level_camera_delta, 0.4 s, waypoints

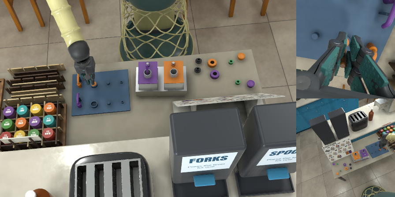R -347 1392 821, 0 100 -1, -100 0 0, 9. Camera 2289, -5 89 45, 100 5 0

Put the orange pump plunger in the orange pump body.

R538450510500500500491
